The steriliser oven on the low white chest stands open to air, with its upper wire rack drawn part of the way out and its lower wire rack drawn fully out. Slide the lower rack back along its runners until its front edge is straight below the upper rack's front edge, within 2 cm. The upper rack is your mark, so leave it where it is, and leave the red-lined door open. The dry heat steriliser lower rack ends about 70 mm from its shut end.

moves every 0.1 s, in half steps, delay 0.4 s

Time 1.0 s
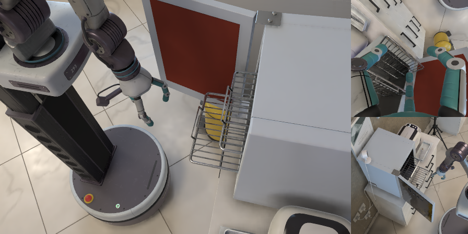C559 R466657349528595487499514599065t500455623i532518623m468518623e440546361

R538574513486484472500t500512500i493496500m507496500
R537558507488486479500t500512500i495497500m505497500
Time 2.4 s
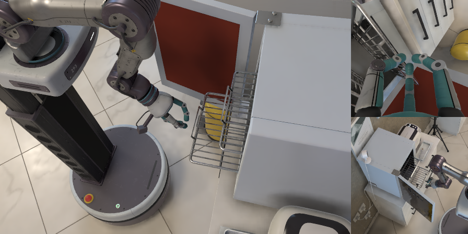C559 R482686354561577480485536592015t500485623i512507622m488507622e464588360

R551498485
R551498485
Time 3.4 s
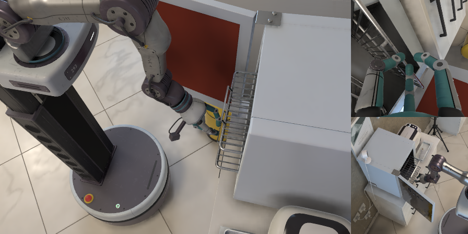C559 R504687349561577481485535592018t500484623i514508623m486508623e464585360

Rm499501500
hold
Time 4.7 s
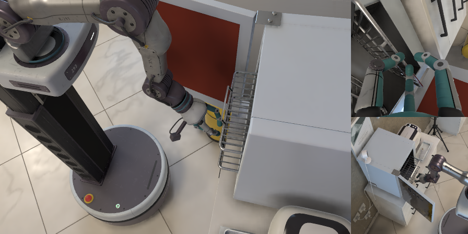C559 R501687349561576481485535592032t500477624i519511623m480511623e464585360

R441482515500500500500
R461484509
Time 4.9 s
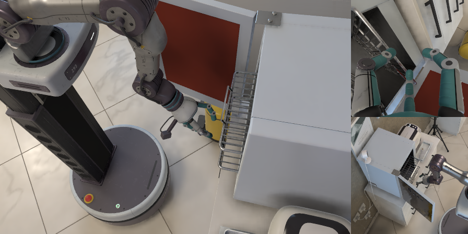C559 R493686351561576480486535592072t500457625i537521624m463521624e464585360

R479490503
hold
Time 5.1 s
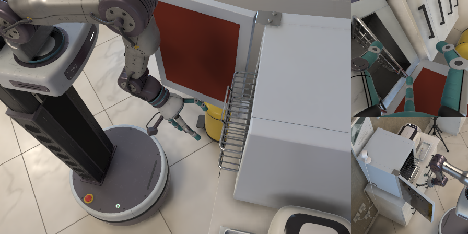C559 R484685354561576480486536592113t500435624i554531624m446531624e464585360

hold
hold
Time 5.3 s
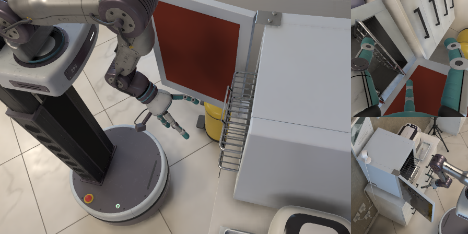C559 R478683355561576480486536592119t500431623i559534623m441534623e464585360

hold
hold
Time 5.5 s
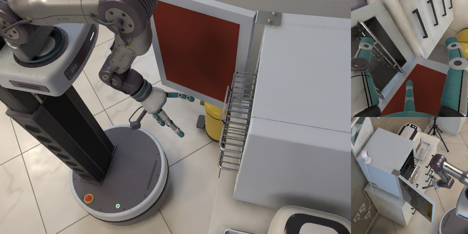C559 R477682356561576480486536592119t500431623i560534623m440534623e464585359

hold
hold
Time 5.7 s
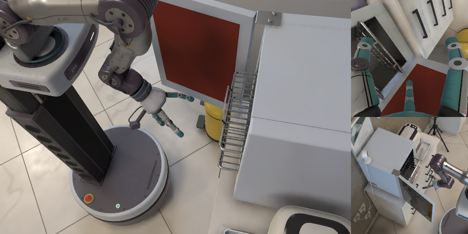C559 R477682356561576480486536592119t500431623i559534623m440534623e464585359

hold
hold
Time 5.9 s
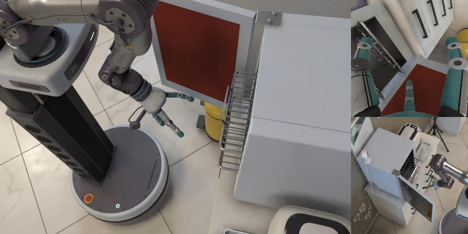C559 R477682356561576480486536592119t500431623i559534623m440534623e464585360

hold
hold
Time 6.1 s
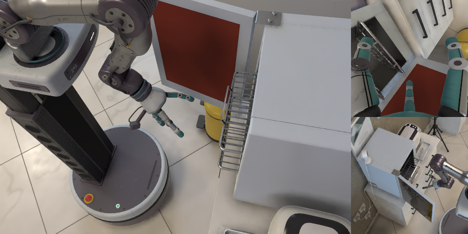C559 R477682356561576480486536592119t500431623i559534623m440534623e464585360

hold
hold
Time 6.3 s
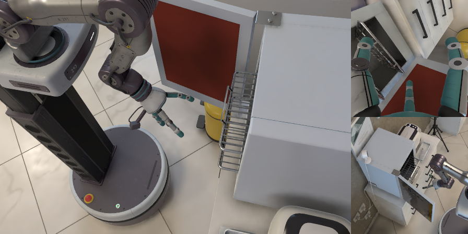C559 R477682356561576480486536592119t500431623i559534623m440534623e464585360

done
